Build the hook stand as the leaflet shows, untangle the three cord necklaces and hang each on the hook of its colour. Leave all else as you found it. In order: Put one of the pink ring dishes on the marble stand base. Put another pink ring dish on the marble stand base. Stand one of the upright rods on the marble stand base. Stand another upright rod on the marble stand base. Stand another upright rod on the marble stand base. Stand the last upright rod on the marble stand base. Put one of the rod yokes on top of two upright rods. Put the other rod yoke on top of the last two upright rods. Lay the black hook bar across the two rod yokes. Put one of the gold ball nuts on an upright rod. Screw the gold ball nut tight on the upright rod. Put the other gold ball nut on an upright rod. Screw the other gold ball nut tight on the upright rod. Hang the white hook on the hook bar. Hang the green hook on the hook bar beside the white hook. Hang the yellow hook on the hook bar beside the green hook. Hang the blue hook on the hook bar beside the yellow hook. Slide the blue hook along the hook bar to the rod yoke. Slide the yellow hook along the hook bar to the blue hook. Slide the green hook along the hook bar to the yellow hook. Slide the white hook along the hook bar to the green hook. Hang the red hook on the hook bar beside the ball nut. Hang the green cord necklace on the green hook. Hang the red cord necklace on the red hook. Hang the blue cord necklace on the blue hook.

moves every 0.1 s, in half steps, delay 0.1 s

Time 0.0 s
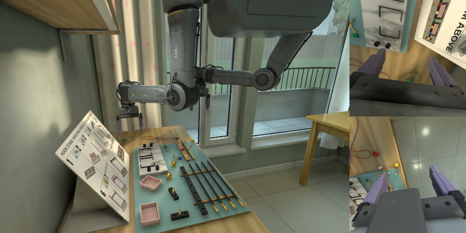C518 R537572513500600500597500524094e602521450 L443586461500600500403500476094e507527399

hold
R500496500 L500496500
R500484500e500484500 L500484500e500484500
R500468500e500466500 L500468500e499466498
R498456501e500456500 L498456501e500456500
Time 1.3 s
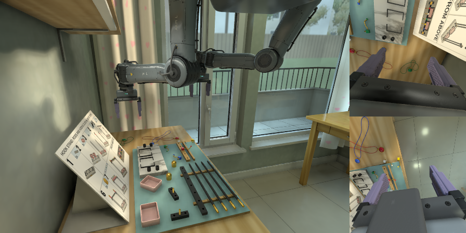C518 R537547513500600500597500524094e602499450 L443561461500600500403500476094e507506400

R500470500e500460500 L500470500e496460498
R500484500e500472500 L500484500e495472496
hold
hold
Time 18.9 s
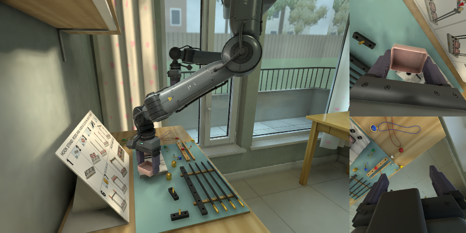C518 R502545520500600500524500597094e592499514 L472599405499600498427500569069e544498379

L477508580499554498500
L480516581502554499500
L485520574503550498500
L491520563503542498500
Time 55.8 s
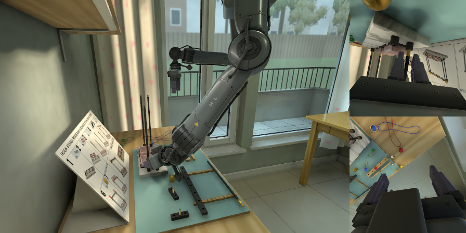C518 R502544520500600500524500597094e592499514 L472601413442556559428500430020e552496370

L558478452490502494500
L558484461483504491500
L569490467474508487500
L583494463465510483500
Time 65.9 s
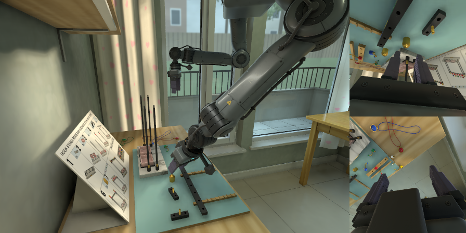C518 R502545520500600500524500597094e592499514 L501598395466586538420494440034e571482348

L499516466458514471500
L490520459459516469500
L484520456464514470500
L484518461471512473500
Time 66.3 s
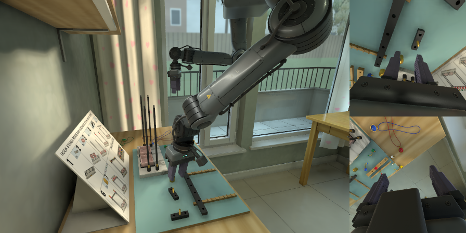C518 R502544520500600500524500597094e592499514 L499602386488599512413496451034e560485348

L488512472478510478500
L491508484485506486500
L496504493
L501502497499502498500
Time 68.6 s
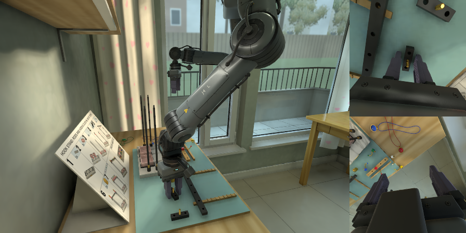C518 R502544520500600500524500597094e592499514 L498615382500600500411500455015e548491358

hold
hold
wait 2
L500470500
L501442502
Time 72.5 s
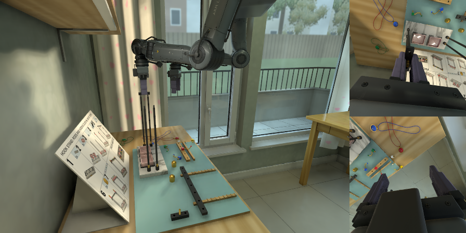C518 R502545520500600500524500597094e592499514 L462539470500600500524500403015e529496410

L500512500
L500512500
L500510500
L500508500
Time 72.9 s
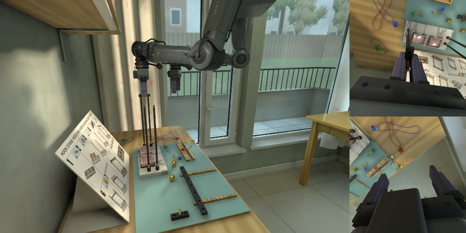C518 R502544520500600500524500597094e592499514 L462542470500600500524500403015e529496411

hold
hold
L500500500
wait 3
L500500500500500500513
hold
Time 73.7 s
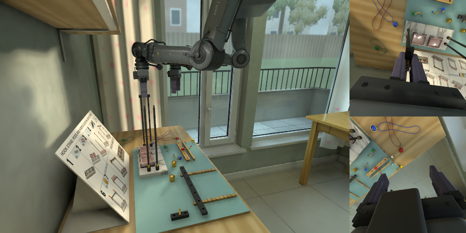C518 R502544520500600500524500597094e592499514 L462542470500600500524500403015e529496411

hold
hold
hold
hold
L500480500507500508500
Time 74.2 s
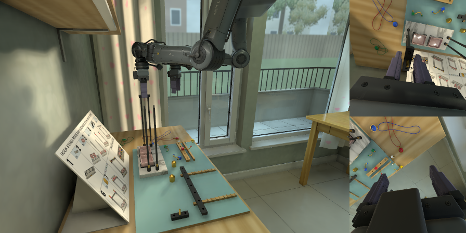C518 R502544520500600500524500597094e592499514 L462541470499600501524501403028e529496411

L500460500513500514506
L502456496514500515500
L503460494511500515500
L513474483506500510500
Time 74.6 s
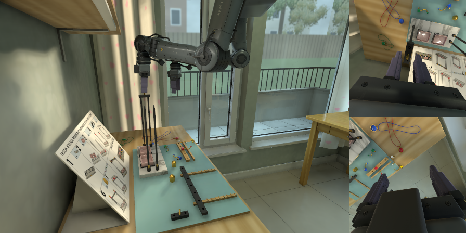C518 R502544520500600500524500597094e592499514 L463532469488599510523513404028e534498405

L525488467501498506500
L540492442498498504500
L554492422498498504500
L562494411496498505500
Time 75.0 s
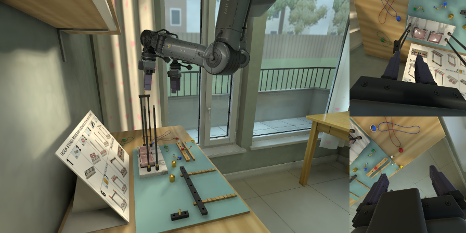C518 R502544520500600500524500597094e592499514 L471530458485598509524513404034e542500392

L564500407496496505500
L559510403496498505500
L554524402494498506500
L548540403491500505500
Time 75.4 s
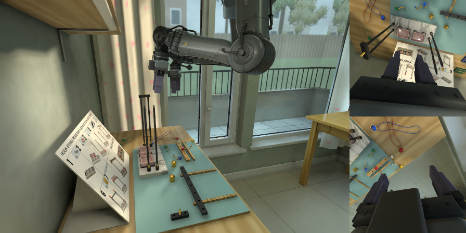C518 R502544520500600500524500597094e592499514 L485534434479598505525510404034e557496371

L540552405492500502500
L533560409492500502500
L528568412492500502500
L521574413492502502500
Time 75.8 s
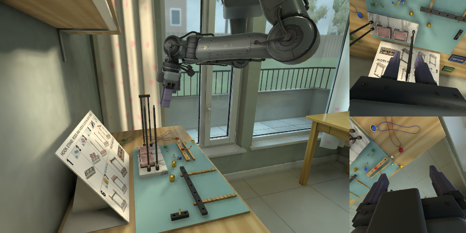C518 R502544519500600500524500597094e592499514 L492547414478598499525505403034e576489364

L521578416491502501500
L516580417491502501500e557486543
L513580416493502500500e542492548
L519580417495500496500e527500551
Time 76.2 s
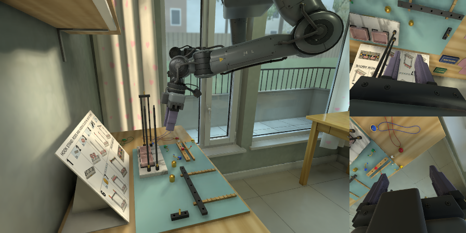C518 R502545520500600500524500597094e592499514 L495565395479598494523499403034e591486375

L520580419498500492500e507506544
L515580419499500491500
L514580420501500490500
L515582422505500488500
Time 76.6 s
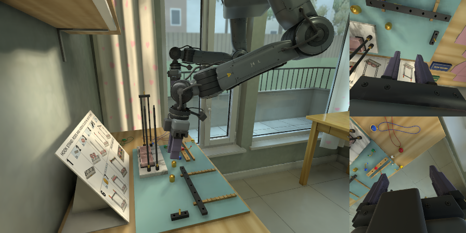C518 R502544520500600500524500597094e592499514 L499583377486599495523498403034e589489383

L513582423505498485500
L512578426505498485500
L512572428505500485500
L511558443505500488500
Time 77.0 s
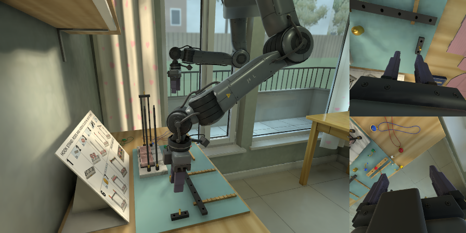C518 R502544520500600500524500597094e592499514 L502598363496600499523500403034e576494381

L506540462504500491500
L504520484501500495500
hold
L502500499
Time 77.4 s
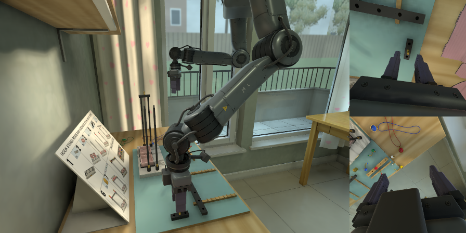C518 R502544520500600500524500597094e592499514 L502604358500600500523500403034e570495379

hold
L500502500
L503516501500498500500
L503532501
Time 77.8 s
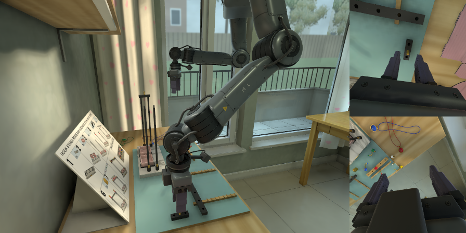C518 R502544520500600500524500597094e592499514 L503606358500600500524500403034e570495379

L503538501
L500534500
L500530500
L500526500
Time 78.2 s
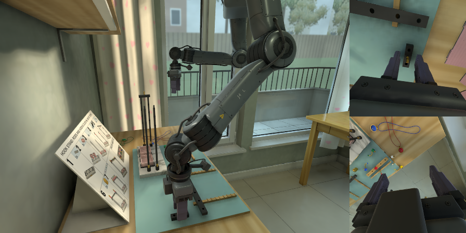C518 R502544520500600500524500597094e592499514 L503614358500600500524500403034e565496377

L501516502
hold
hold
L499498498500498500474
hold
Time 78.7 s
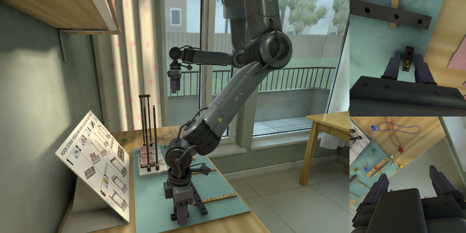C518 R502544520500600500524500597094e592499514 L503615358500600500524500403034e563497377

hold
hold
hold
hold
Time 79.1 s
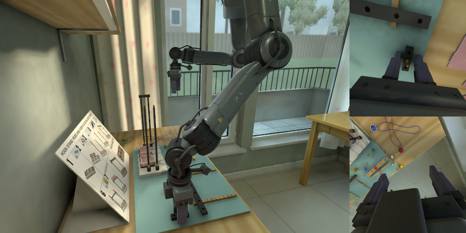C518 R502544520500600500524500597094e592499514 L503615358500600500525500403017e563497377

hold
hold
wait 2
L500474500
L499444503498500501500
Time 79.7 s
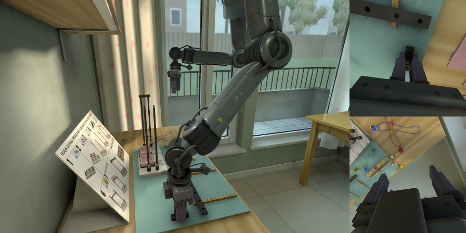C518 R502544520500600500524500597094e592499514 L503613358500600500525500403015e565496378

L495422507497500502500
L487408517492500502500
L476402526487500505500
L469402534483500507500
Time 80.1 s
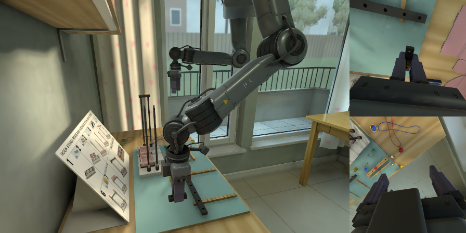C518 R502544520500600500524500597094e592499514 L499591362496600492525494403015e577494381

L468402540485498506500
L467400542487498505500
L468402544487500505500
L469404546490500503500
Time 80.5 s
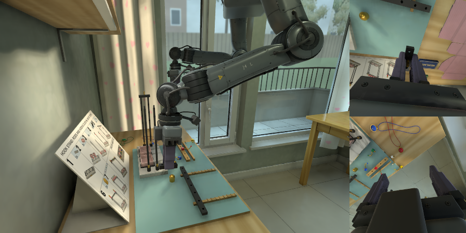C518 R502544520500600500524500597094e592499514 L493572371493598483526486405015e583490376

L468404549492500502500
L467406554
L467412559499500498500
L467420570503500498500
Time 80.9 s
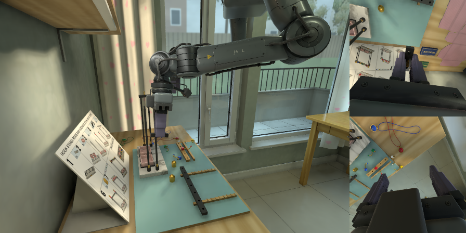C518 R502545520500600500524500597094e592499514 L485549384492598480526483405015e578491372

L467434582509500495500
L469448590515502494500
L470462599521502492500
L472474599521502492500e456524591
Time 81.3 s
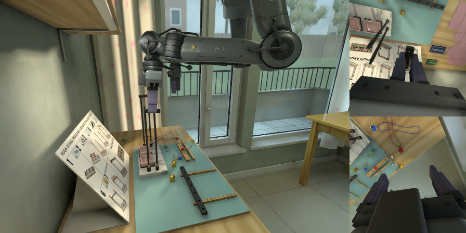C518 R502545520500600500524500597094e592499514 L479539402496599490525492404015e568497384

L477482580517500493500e463514572
L486488552513500495500e476506546
L493494525e491502524
hold
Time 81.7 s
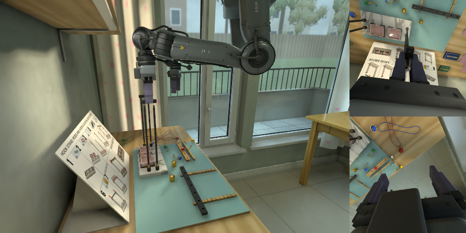C518 R502545520500600500524500597094e592499514 L476536415500600500524500403015e563499396

hold
hold
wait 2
L500504500
L500510500
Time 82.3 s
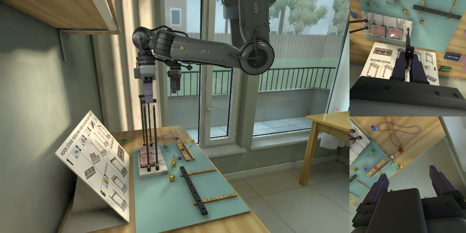C518 R502544520500600500524500597094e592499514 L476537414500600500524500403015e563499396

L503512501
L503512501
L500510500
L498510501
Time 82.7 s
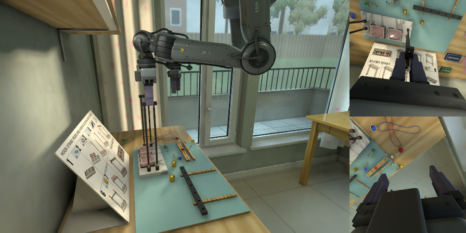C518 R502544520500600500524500597094e592499514 L476540414500600500524500403015e564499395

L500512500
L502512499
L500510500
L500506500
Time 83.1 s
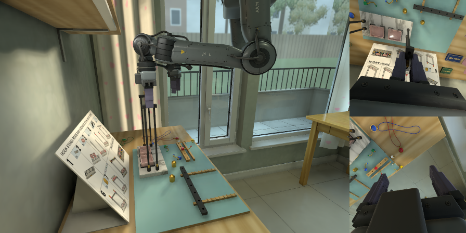C518 R502544520500600500524500597094e592499514 L476542414500600500524500403015e564499395

L500504500
hold
hold
L500500500
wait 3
L500500500500500500513
hold
hold
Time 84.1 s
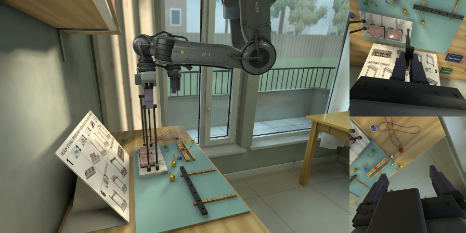C518 R502544520500600500524500597094e592499514 L476542414500600500524500403027e564499395

hold
hold
hold
L500480500503500510500
L500458500504500519508
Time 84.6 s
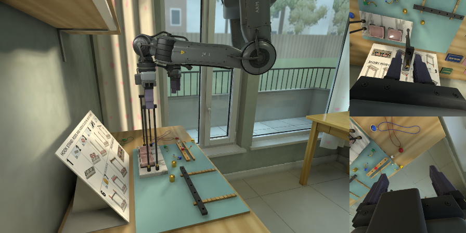C518 R502544520500600500524500597094e592499514 L476540415497600501524502403028e565498395

L504456500504500519500
L506462499503502517500
L525474499500508507500
L546486499496512500500
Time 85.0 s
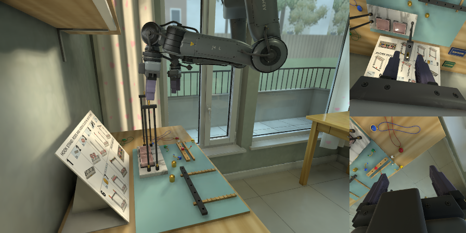C518 R502544520500600500524500597094e592499514 L480531414486599502520505402036e572497392

L563492498493518495500
L578494494491522492500
L574504492492524491500
L562520487493528492500
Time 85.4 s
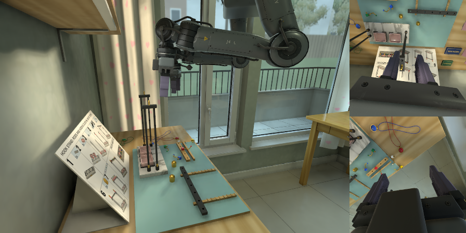C518 R502545520500600500524500597094e592499514 L495531413491600498503499400036e583492385

L553542483494538494500
L548564475497546495500
L537586469498552497500
L528600465499556498500
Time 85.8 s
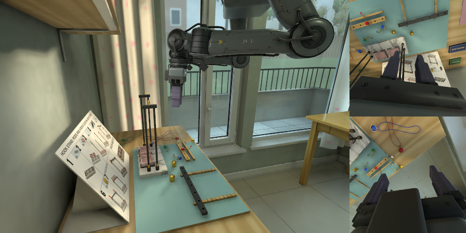C518 R502544520500600500524500597094e592499514 L504544408494600498472496404036e593486382

L520606463501558497500
L517610465502558499500
L514610464502558499500e478504455
L516610460501558497500e463504429
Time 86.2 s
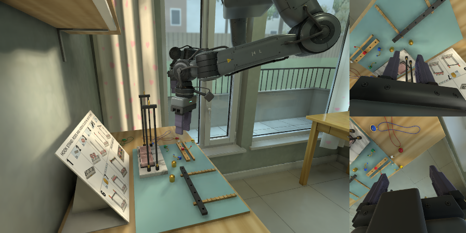C518 R502544520500600500524500597094e592499514 L508572399495600502430498429036e593486379

L518610464499558498500e451504420
L519608466498556497500e444504424
L519598468498550497500e441504442
L514584473498544497500e445504461
